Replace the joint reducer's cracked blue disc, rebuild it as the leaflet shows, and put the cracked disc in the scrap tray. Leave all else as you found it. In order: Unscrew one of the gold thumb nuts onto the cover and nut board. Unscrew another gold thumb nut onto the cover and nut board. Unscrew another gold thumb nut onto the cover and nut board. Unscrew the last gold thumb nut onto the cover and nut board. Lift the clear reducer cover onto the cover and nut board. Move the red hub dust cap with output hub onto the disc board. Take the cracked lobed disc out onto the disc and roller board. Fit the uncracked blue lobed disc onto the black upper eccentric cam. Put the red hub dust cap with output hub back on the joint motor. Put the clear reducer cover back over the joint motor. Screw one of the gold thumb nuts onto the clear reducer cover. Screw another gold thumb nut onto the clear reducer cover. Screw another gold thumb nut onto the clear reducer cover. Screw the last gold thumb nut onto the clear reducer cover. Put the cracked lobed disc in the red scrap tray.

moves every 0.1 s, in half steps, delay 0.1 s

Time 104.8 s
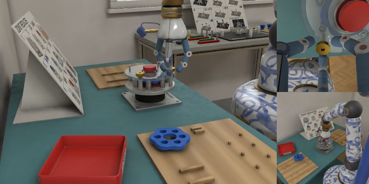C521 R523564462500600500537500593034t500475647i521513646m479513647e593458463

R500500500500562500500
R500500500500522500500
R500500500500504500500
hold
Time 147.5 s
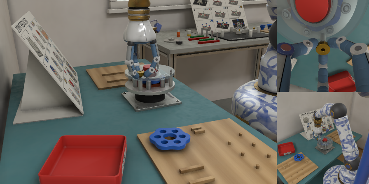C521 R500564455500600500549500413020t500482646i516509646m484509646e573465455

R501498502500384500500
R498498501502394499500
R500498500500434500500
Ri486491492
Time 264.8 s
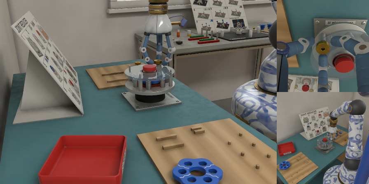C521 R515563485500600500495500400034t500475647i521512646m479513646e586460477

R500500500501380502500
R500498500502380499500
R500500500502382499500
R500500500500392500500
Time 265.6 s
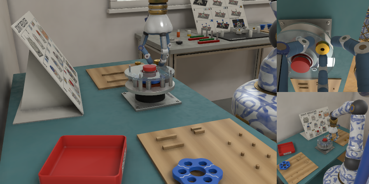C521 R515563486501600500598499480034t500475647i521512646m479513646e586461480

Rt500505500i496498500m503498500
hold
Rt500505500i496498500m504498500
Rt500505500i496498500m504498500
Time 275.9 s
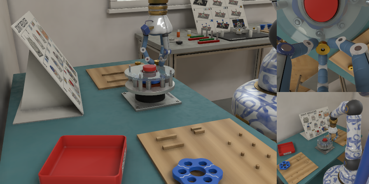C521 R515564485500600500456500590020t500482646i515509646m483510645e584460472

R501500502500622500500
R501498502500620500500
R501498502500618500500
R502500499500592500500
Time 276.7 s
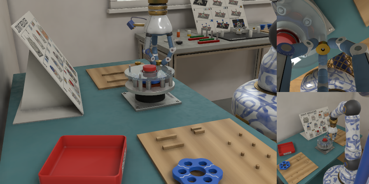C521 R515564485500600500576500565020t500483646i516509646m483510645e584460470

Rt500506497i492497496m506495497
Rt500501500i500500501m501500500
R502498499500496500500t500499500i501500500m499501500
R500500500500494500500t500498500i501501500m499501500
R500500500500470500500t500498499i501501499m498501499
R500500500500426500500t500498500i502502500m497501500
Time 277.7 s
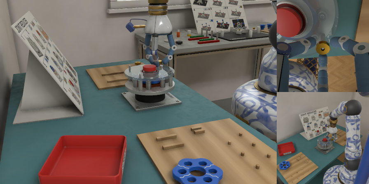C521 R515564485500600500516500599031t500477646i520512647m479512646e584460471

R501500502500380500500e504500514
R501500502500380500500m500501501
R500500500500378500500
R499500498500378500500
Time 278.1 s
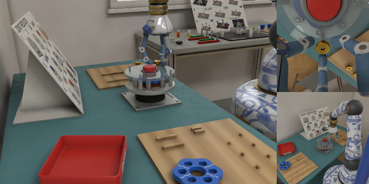C521 R515564486500600500433500575033t500475646i521512646m479512646e585460473

R500500500502380499500
R501498502502380499500
R500498500500378500500
R500500500500380500500m499500500
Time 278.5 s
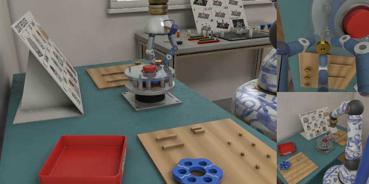C521 R515564485500600500400500493033t500475646i521512646m479513647e585460474

R500500500500380500500
R500500500502382499500
R500500500503382501500
R500500500501378502500
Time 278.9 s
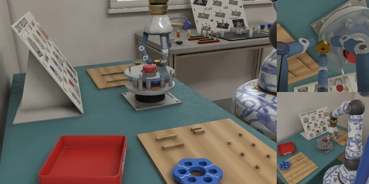C521 R515564486500600500442500418034t500475646i521512646m478513647e585460476

R500498500500378500500
R500498500502378499500e501502516
R500500500502378499500
R501500502500380500500
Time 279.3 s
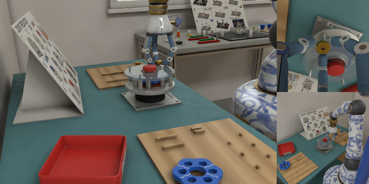C521 R515563485500600500529500404034t500475646i521512646m478513647e586460478

R500500500500380500500
R500500500501384502500
R500500500501410502500
R500498500500456500500
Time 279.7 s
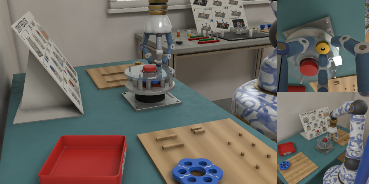C521 R515564486500600500592500461034t500475646i521512646m478513647e586461480

hold
R500500500500500500500
hold
Rt500504500i496498500m505497500
hold
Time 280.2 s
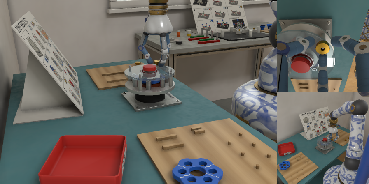C521 R515564486500600500598500480034t500475646i521512646m478513647e586461481

Rt500504500i496498500m505497500
Rt500504500i496497500m505497500
Rt500504500i496497500m501499499
Rt500499500i499500500m502499499
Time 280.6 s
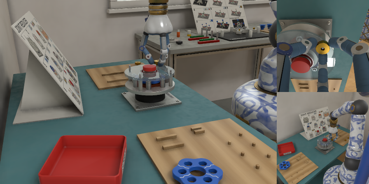C521 R515563486500600500598500480023t500480647i517510647m483510647e586461481

Rt500504498i494497497m508496496
Rt500508496i490494494m512493494
R500500500500526500500i490494494m512493494
R500498500500574500500
R500498500500606500500
R500498500498618501500t500508497i489495495m512492494
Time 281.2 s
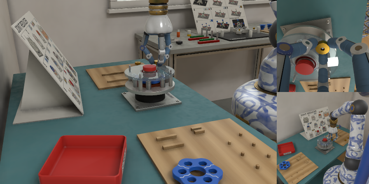C521 R515564486500600500590500456021t500481646i516509646m484510646e586461480

R500498500498620501500t500510496i487494494m513491493
R500498500500622500500t500511495i485493493m514490492
R498498501499620498500
R500498500497620499500
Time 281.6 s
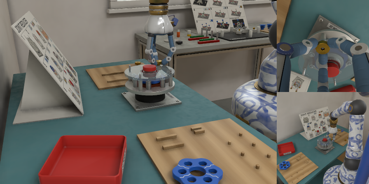C521 R515564485500600500523500403021t500482646i516509646m484509646e586460477

R500498500498620501500
R500498500500620500500
R500498500500622500500
R498498501500620500500
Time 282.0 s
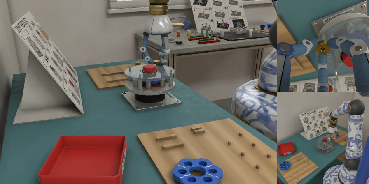C521 R515564485500600500438500421020t500482646i515509646m484509646e585460475

R500498500498620501500
R500500500498622501500
R500498500498622501500
R500498500500620500500
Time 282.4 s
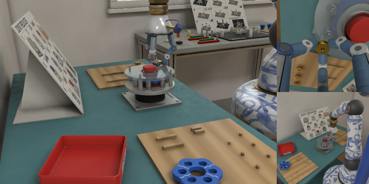C521 R515564485500600500400500500020t500482646i515509646m484509646e585460473

R500498500500620500500
R500498500498620501500e500500500
R500498500498618501500
R500498500498620501500
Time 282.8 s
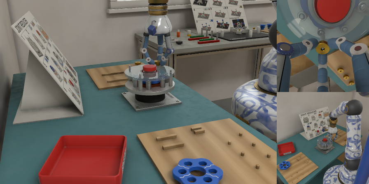C521 R515564485500600501437500578020t500482646i515509646m484509646e585460472

R500498500498620501500
R500498500500620500500
R500498500500620500500
R500498500498620501500
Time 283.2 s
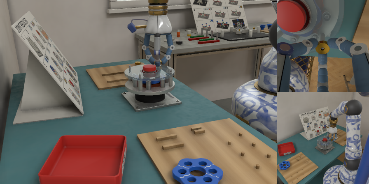C521 R515564485500600500522500598020t500482646i515509646m484509646e584460471

R500498500498594501500
R500498500500548500500
Rt500508496i485498493m509487494
Rt500509496i483499492m510485493
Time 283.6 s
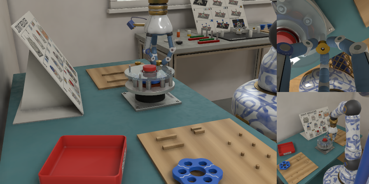C521 R515564485500600500576500565020t500482646i517506646m486512646e584460470

Rt500510496i482499492
Rm511485492
Rt500508497i488497495m510491495
Rt500503499i496499499m503496499
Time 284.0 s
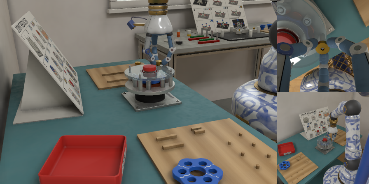C521 R515564486500600500576500565020t500482646i516507646m485511646e584460470

R499500498500498500500t500499500i501499500m500501500
R500500500500496500500t500499500i501500500m499500500
R500500500500488500500t500498499i501501499m498500499
R500500500500456500500t500498499i502501499m498500499
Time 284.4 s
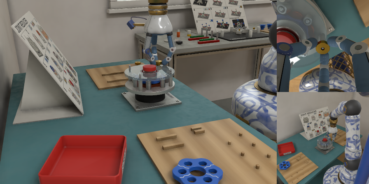C521 R515564486500600500574500567024t500480646i518507647m484513647e584460470

R500500500500420500500t500496500i503502500m497501500
R500500500502396499500t500498500i503501500
R500498500502384499500t500498500i502502500m497501500
R500498500500388500500t500499501i501502500m497500500
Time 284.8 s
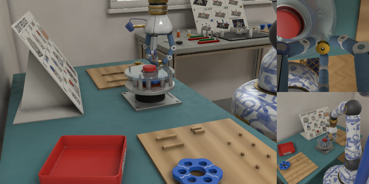C521 R515564485500600500522499598030t500477646i521509646m481513647e584460471

R501500502500404500500i501503500
R501500502500442500500t500499501
Rm499499500
Rt500499500
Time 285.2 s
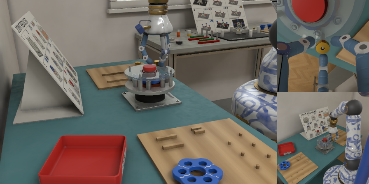C521 R515564486500600500465500594033t500476647i522512646m479513647e584460472

hold
R500500500500500500500t500503500i498499500m502498500
Rt500505500i496498500m504497500
Rt500505500m504498500
Rt500505500i496498500m505498500
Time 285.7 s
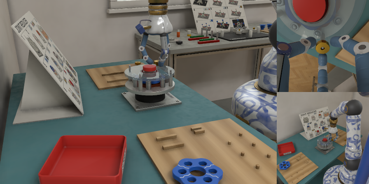C521 R515564486500600500465500594028t500479647i520511646m481511647e584460472

Rt500503500i496498500m505498500
Rt500500499m505497500
Rt500502499i499500500m502499499
Rt500507497i494497497m507496496
Rt500512495i489494494m512493493
Rt500510496i490494495m511494494
R500498500500508500500t500510496
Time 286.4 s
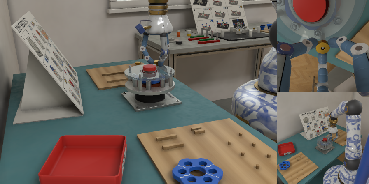C521 R515564486500600500465500594021t500481646i516509646m484509647e584460472

R500498500500542500500m511494494
R500500500500582500500i490494495m511493494
R498500501500606500500t500510496i488495495m511492494
R498500501498616501500i487497494m509490494
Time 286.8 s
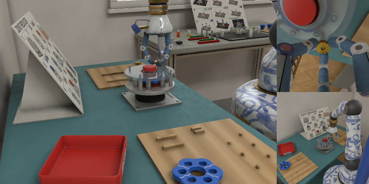C521 R515564485500600500495500600020t500482646i517507646m486511646e584460471

R498500501498612501500t500511495i485498493m509487493e501500502
R500500500500602500500t500510496i487501495m507485494
R502498499500564500500i487505497m504483495
R502498499t500511495i486505496m505480494
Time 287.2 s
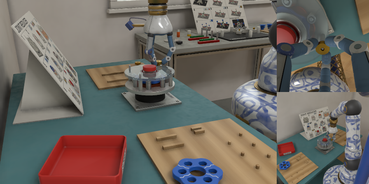C521 R515564486500600500568500573020t500482646i517503645m489515646e584460471

Rt500512494i484503494m506478492
Rt500513494i483500493
Rt500510496i487499495m508488494
R500498500500502500500t500503499i496500499m503497499
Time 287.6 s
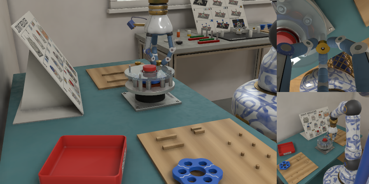C521 R515564485500600500576500566020t500482647i517507646m485509646e584460470

Rt500499500i501500500m500501500
Rt500499500i501501500m499501500
Rt500498500i501501500m498501500
Rt500498500i501502500
Rt500494500i504504500m495502500
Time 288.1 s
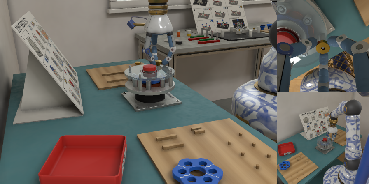C521 R515563485500600500576500565025t500479647i519507646m483512647e584460470

Rt500493499i506505500m493503499
Ri504505501m494502500
Rt500497500i502503500m496501500
R500498500i501502500
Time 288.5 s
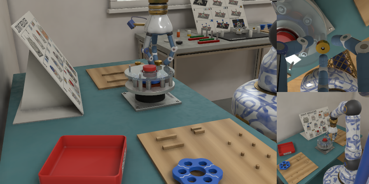C521 R515563485500600500576500565038t500472646i524512647m477514646e584460470

R500488500
R499474503
R497462518500480500500
R494458544502452499500
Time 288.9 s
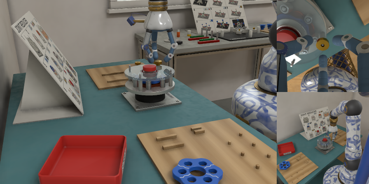C521 R515560486500600500575500566040t500472647i524513646m476514647e585460470

R490474575502424499500
R486496600502400499500
R485522608500388500500
R486540607500384500500
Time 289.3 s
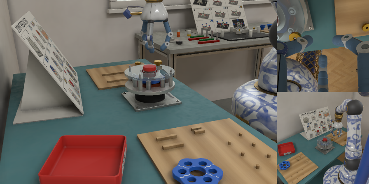C521 R513556503500600500523500597040t500472647i524514646m476514647e583461474

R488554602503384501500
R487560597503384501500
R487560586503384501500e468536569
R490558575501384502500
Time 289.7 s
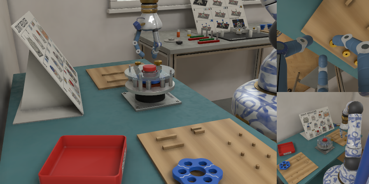C521 R510568525501600500441501581040t500472647i524514646m476514647e573467486

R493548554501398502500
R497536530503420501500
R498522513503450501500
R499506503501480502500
